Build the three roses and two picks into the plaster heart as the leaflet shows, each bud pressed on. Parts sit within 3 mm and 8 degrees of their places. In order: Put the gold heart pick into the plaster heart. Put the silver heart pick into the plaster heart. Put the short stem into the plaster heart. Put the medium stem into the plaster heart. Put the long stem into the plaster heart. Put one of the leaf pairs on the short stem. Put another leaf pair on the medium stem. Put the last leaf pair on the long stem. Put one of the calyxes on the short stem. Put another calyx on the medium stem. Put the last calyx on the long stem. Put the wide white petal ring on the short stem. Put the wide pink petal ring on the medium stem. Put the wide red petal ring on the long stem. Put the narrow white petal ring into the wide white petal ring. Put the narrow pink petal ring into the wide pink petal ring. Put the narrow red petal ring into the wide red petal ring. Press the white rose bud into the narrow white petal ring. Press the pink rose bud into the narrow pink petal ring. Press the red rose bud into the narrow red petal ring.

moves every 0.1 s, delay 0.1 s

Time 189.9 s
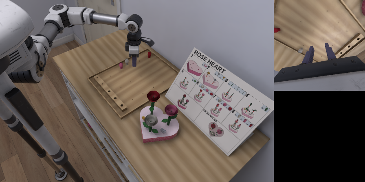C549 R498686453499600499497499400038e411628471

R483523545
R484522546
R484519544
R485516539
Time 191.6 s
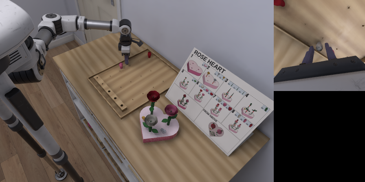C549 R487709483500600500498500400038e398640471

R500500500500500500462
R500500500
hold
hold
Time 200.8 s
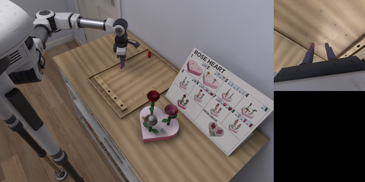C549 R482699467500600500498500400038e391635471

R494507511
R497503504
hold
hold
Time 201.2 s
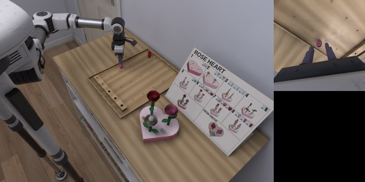C549 R479701474500600500498500400038e388636470

R500508499
R499516500e500512499
R499519500
R500516501
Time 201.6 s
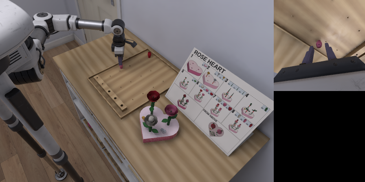C549 R479705474500600500498500400038e388638470

R500509500
hold
hold
R500499500500500500462
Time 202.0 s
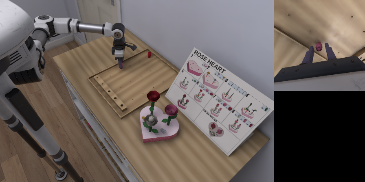C549 R478709474500600500498500400038e388641470

hold
hold
hold
hold
hold
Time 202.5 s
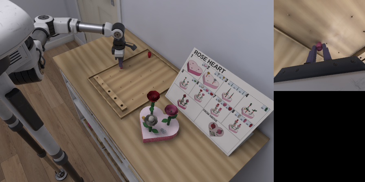C549 R478709474500600500498500400020e388641470

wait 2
R500491500
R502481498
R508473487
R515470474
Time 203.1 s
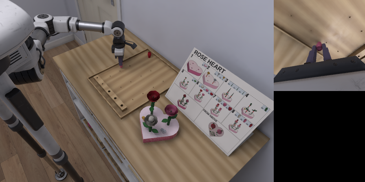C549 R479705474500600500498500400020e388639470

R523472466
R527477461
R529480460
R530480459
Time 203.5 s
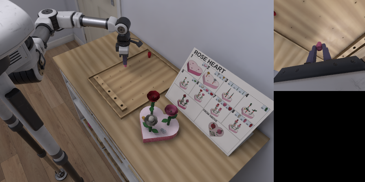C549 R487694460500600501498501400020e397633471

R531481459
R533482458e543494495
R534483458
R533484458
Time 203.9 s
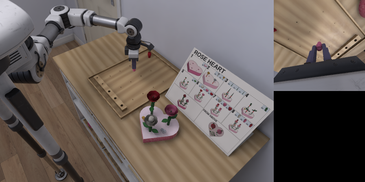C549 R501685443500600500498500400020e414629470

R533484459
R532483460
R531483458
R529483456
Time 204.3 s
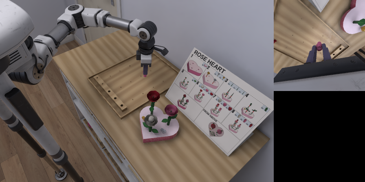C549 R515678425499600500498500400020e434625465

R528484454
R527483453
R526483452
R525485451e537494469
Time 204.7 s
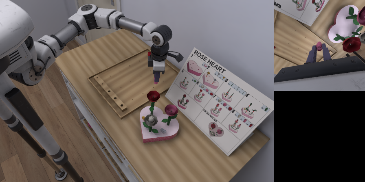C549 R527671406500600500498500400020e451620455

R523487450e535496468
R519489449
R513492450
R508496454
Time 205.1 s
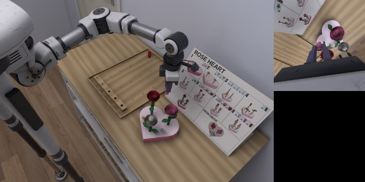C549 R537665385500600500498500400020e467617441

R503502466
R500507479
R499506491
R500502497
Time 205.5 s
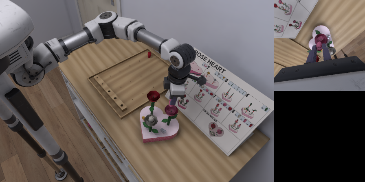C549 R539666370500600501498501400020e474617432

hold
hold
R500501500
R501504500
R502506500
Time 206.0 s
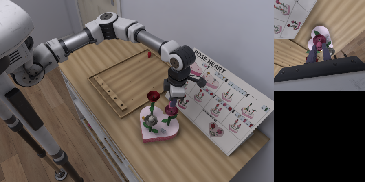C549 R539666369500600500498500400020e474617432

R502506499
R501506499
R501506499
R501506500
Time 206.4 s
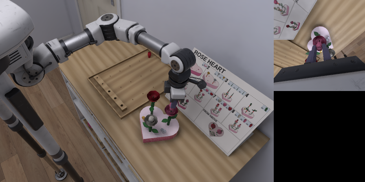C549 R540669369500600500498500400020e475618431

R501506500
R500505500
R500505500
R500506500
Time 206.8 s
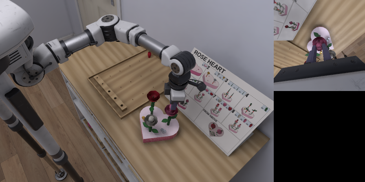C549 R540671369500600500498500400020e475619431

R500506500
R500506500
R500507500
R500508500
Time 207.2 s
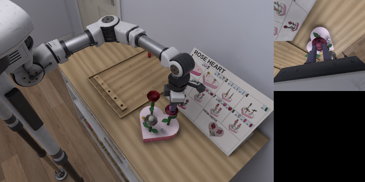C549 R540673369500600500498500400020e475620431

R500509500
R500510500
hold
R500500500
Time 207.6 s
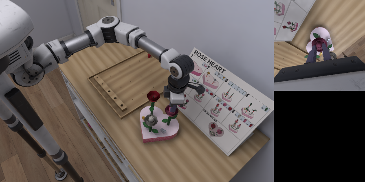C549 R540675368500600500498500400020e475621432

R501499501
hold
hold
hold
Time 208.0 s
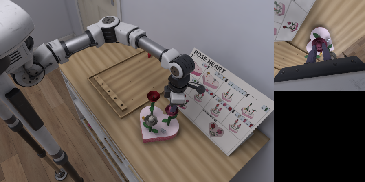C549 R540675369500600500498500400020e475621431

hold
R500499500500500500515
R499499500500500500511
hold
hold
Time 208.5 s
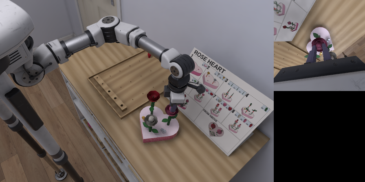C549 R540674369500600500498500400023e475621431

R501498500
R501489500
R500479503500501500500
R497472515500504500500
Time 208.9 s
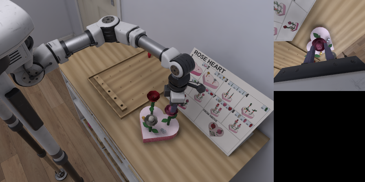C549 R540673369500600500498500400031e475620431

R494470528500507501507
R492477539500512502500
R492485545500517503500
R491493548501519503500
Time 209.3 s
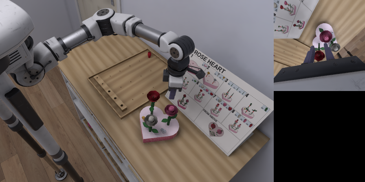C549 R538661379499600500488500401031e470615437

R491498547501519503500e478490521
R492503546501519503500e479490519
R493505545501518503500
R493510545501518503500
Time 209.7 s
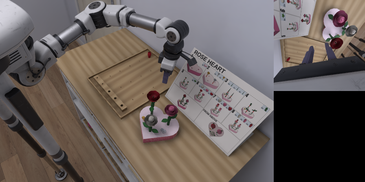C549 R534660399495600502460500408038e461612446

R493513545502519502500
R494515544502519502500
R494516543502519502500
R494518543502519502500
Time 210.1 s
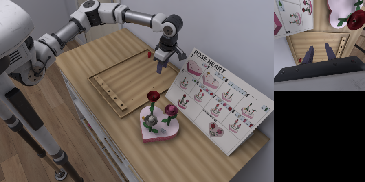C549 R531665418493600506437500422038e453614453

R494519543502519502500
R494520542503519502500
R495519541503519501500
R495520540503519501500
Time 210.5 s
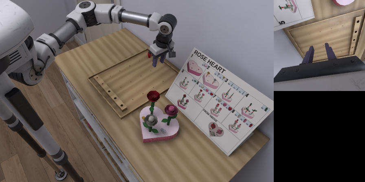C549 R528673436492599511418500443038e447618458

R495520541502519501500
R495520542502519501500
R495520542503519501500
R495521542503519500500
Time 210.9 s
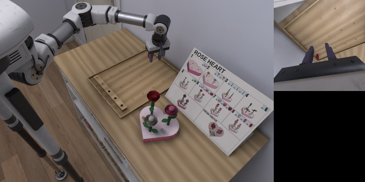C549 R526681454494599516405500468038e440621462

R495521542503519500500
R496521542503518500500
R497520543503518500500
R498519543503519500500
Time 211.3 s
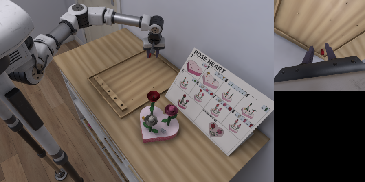C549 R524690472499598521400500495038e434625465

R498516544503519500500
R499514546503516499500
R499512545502512499500
R499510535501507499500
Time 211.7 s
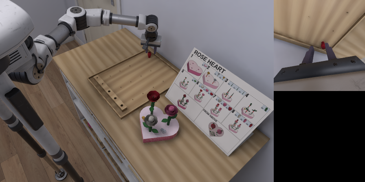C549 R523698491505597524402500521038e431629466

R500508522501503500500
R500505510501501500500
R500501503
hold
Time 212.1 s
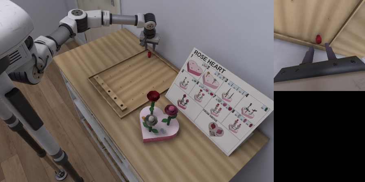C549 R522701501507597525404500528038e432631466

hold
R500508499
R500516499
R500519499
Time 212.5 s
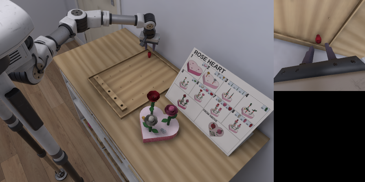C549 R522702501507596525404500528038e431632466

R500516500
R500509500
R500503500
hold
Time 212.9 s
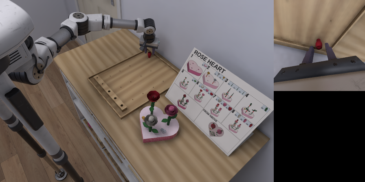C549 R522709501507597525404500528038e432635466

R500500499500500500462
hold
R500500500
hold
hold
